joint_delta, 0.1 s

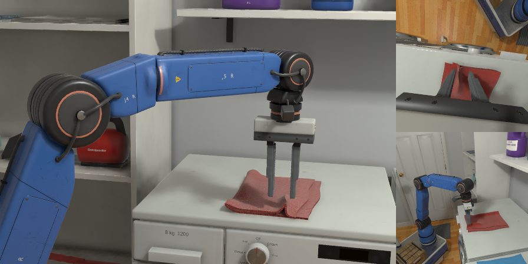R joints 92 17 72 0 90 -46, 251 -772 906, 0 0 -100, 72 70 0, 37. Camera -742 82 1319, 83 -52 -21, -53 -85 1

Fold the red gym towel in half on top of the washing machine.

R501499511501490499500
